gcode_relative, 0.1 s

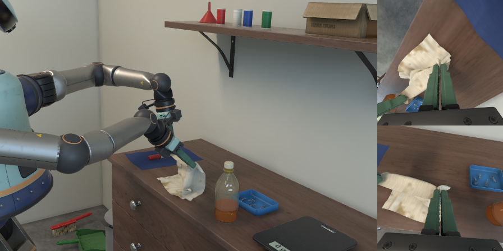R 513 287 105, 49 53 -69, 75 -66 1, 2. L 430 403 102, 20 -2 -98, 5 100 -1, 3. Camera 727 -935 581, -17 95 -28, 98 19 3

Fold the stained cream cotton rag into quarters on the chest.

T1 G91 G1 X1.5 Y1.2 Z2.1 A0.9 B-0.6 C0.3 S2.4
T2 G91 G1 X1.4 Y0.7 Z2.4 A-0.1 B0.0 C0.2 S5.7
